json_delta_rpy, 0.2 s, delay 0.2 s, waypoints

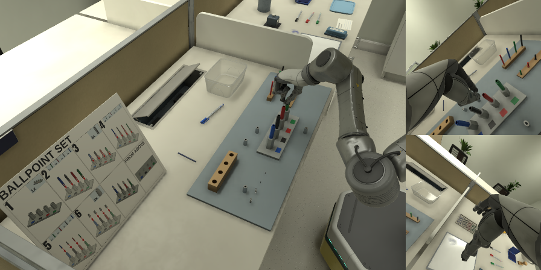R 605 -319 417, 0 0 -100, 100 0 0, 104, tips 9 -10 133, 25 112 135, 7 113 135, -11 113 131. L 575 180 155, 9 -2 -100, -96 26 -9, 0, tips 17 -38 135, 18 -56 136, 7 -47 76, -10 -44 67. Base. Camera 394 1126 865, 33 -65 -69, -89 -46 1

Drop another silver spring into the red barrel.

{"right": {"position": {"x": -0.2, "y": 0.8, "z": 0.3}, "rotation": {"roll": 0.0, "pitch": -0.1, "yaw": 0.0}}, "left": {"position": {"x": -0.8, "y": -5.6, "z": -4.7}, "rotation": {"roll": -0.4, "pitch": 0.3, "yaw": 0.0}, "thumb": {"thumb_x": 0.4, "thumb_y": -4.3, "thumb_z": -1.0}, "index": {"index_x": -0.1, "index_y": -1.3, "index_z": -1.0}, "middle": {"middle_x": 0.0, "middle_y": 0.1, "middle_z": 0.5}, "ring": {"ring_x": 0.0, "ring_y": 0.0, "ring_z": 0.5}}, "base": {"forward": 0.1, "left": 0.0, "turn_left": 0.0}}
